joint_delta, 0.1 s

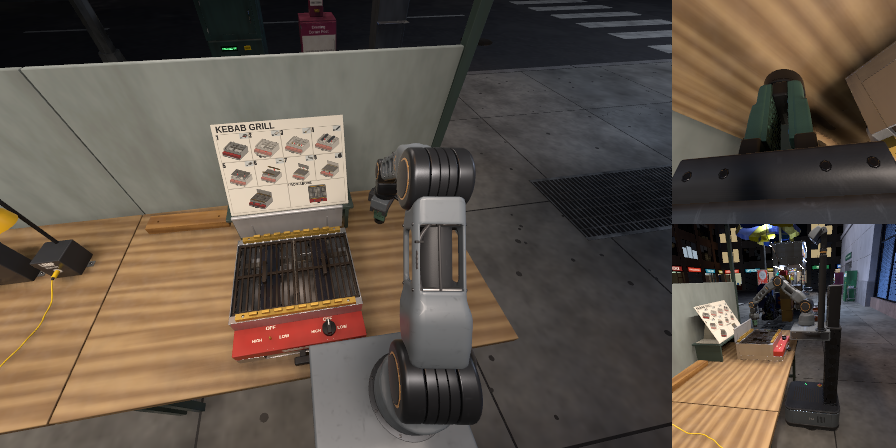R joints 9 43 89 0 48 -61, 569 -80 161, 1 0 -100, -79 61 -1, 11. Torso joints 579. Base. Head -8 50. Camera 16 156 802, 64 -9 -77, -14 -99 0

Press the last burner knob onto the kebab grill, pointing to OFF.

R488441574507489547489 B500500500
